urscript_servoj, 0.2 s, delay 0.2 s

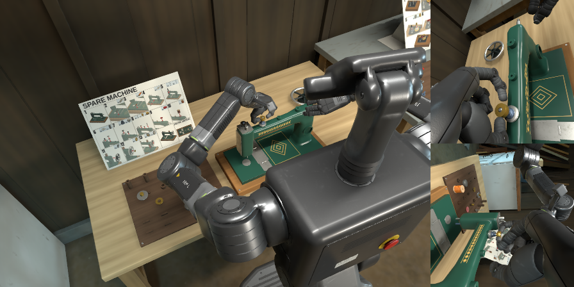R joints 8 62 -7 122 -74 53 85, 400 -213 280, 66 32 -68, -27 94 19, 10, tips 15 29 124, 15 64 125, 6 43 75, -10 40 66, -22 39 59. L joints 61 13 -59 91 58 -74 3, 472 -73 237, 0 0 -100, -47 88 0, 8, tips 9 -30 107, 27 -63 108, 7 -44 70, -10 -41 63, -22 -40 56. Torso joints 371. Base. Camera -245 318 1036, 64 -18 -75, -36 -93 -8
servoj([0.1371, 1.0892, -0.1184, 2.1254, -1.2849, 0.9215, 1.4921]) # right
rq_move(229) # right
set_thumb([0.015, 0.029, 0.124]) # right
set_index([0.015, 0.064, 0.125]) # right
set_middle([0.006, 0.043, 0.075]) # right
set_ring([-0.010, 0.040, 0.066]) # right
set_little([-0.022, 0.039, 0.059]) # right
servoj([1.0564, 0.2238, -1.0299, 1.5933, 1.0109, -1.2952, 0.0443]) # left
rq_move(233) # left
set_thumb([0.009, -0.030, 0.107]) # left
set_index([0.027, -0.063, 0.108]) # left
set_middle([0.007, -0.044, 0.070]) # left
set_ring([-0.010, -0.041, 0.063]) # left
set_little([-0.022, -0.040, 0.056]) # left
set_torso([0.371])
set_base([0.000, 0.000, 0.0000])

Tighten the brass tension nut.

rq_move(228) # right
set_thumb([0.015, 0.030, 0.124]) # right
set_index([0.015, 0.065, 0.126]) # right
set_ring([-0.010, 0.040, 0.065]) # right
rq_move(246) # left
set_thumb([0.019, -0.035, 0.105]) # left
set_index([0.019, -0.057, 0.106]) # left
set_middle([0.007, -0.044, 0.069]) # left
set_ring([-0.010, -0.041, 0.062]) # left
set_little([-0.022, -0.040, 0.055]) # left
set_base([0.000, 0.000, -0.0002])
